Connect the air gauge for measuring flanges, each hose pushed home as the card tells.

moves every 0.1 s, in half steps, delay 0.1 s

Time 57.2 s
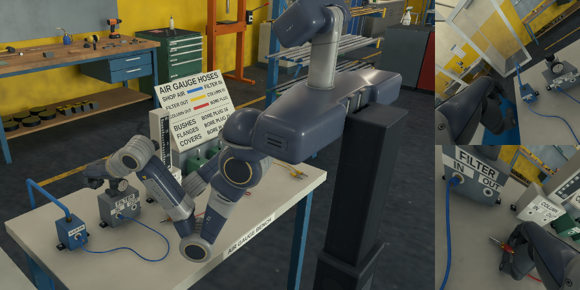C525 R461712536493600496449500586009t517529606i518565607m507544574r490540566l479539560e535630560 L420643476478597513582526449012t517472607i518434608m507456574r490460566l479461559e489666454

R503500500t500505500i500496500
hold
Ri500495500
Ri500495500
Rt500499500i500498500
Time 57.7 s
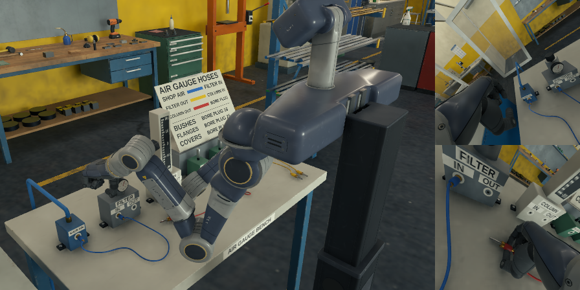C525 R461712536493600496449500586003t517534606i518560608m507544574r490540566l479539560e535630560 L420643476478597513582526449012t517472607i518434608m507456574r490460566l479461559e489666454

Rt501504497i501495497m500500499r500500499l500500499
Rt502511493i502489493m500500497r500500497l501500497
Rt502517490i503485490
R503498500t502515492m500500497r500500497l501501497
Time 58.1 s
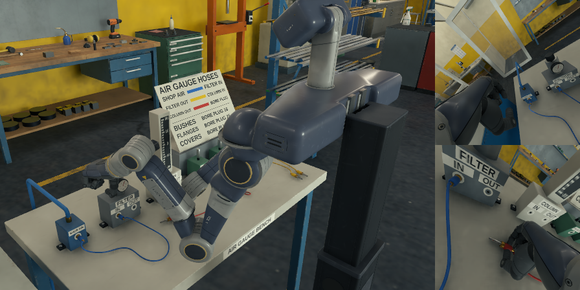C525 R461712536493600496449500586001t518535605i519558606m507544572r490540564l479539558e535630560 L420643476478597513582526449012t517472607i518434608m507456574r490460566l479461559e489666454

R504486501496506501500t502516492i503484492m500500497r500500497l501500497
R507464507487518502500i502484491m500500497l500500498e507486518
R513452515476532502500m500500497r500500497l500500498
R521454524465546502500t503516491i503484490m500500497l500500498
